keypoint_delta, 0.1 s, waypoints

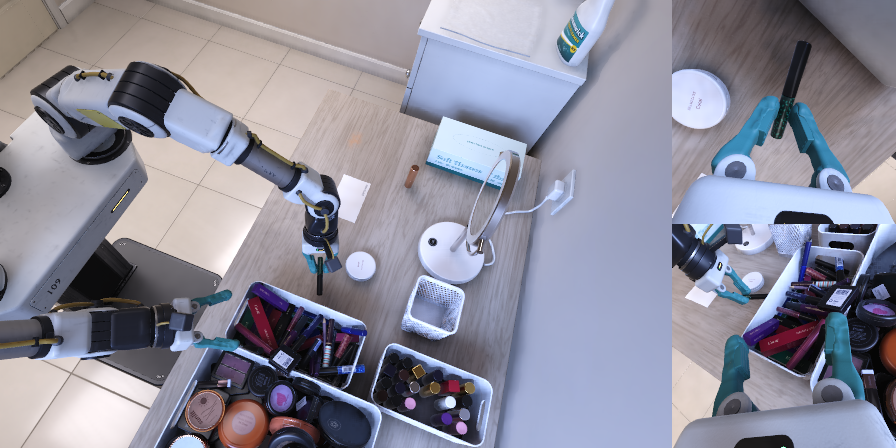R -133 697 184, 86 46 23, 26 0 -97, 72. L 27 816 335, 4 95 -32, -100 3 -4, 10. Camera 1640, 7 88 47, 100 -7 0

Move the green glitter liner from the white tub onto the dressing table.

R499501499501497501502498502 L498538501513500500493500499
